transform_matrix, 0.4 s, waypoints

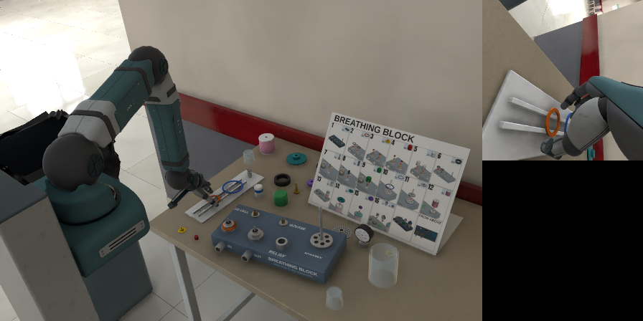R 540 181 27, 45 -29 -85, 54 84 0, 40, tips 15 9 124, 15 84 126, 6 44 74. Base. Camera -282 -839 996, 58 61 -54, 66 -74 -12
matrix: -0.714 0.539 0.447 0.540 0.457 0.842 -0.286 0.181 -0.530 0.000 -0.848 0.027; gripper: 0.040; thumb: 0.015 0.009 0.124; index: 0.015 0.084 0.126; middle: 0.006 0.044 0.074
base: 0.000 0.000 0.000

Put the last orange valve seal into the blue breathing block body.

matrix: -0.713 0.540 0.447 0.539 0.458 0.842 -0.286 0.182 -0.531 0.001 -0.847 0.021; gripper: 0.039; thumb: 0.015 0.011 0.124; index: 0.015 0.082 0.126; middle: 0.006 0.044 0.073
